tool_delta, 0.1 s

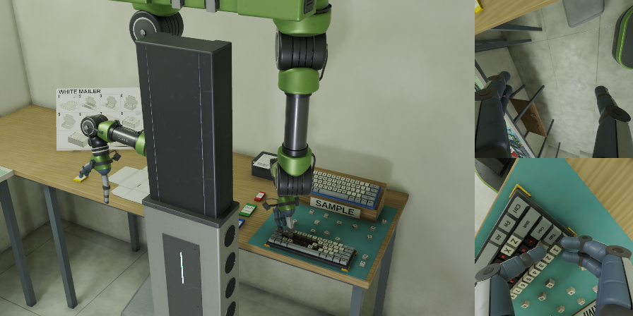R 165 1102 1543, -4 100 9, -30 -10 95, 20, tips 0 -19 129, 12 18 131, -12 18 131. L -516 957 1604, -33 93 14, 67 33 -67, 126, tips 0 75 145, 12 -74 147, -12 -74 147. Base. Camera 1933, 0 47 89, 100 0 0

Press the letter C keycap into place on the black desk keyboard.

R500499504500500500501t500500500i500500500m500500500 L500500500 B500500500
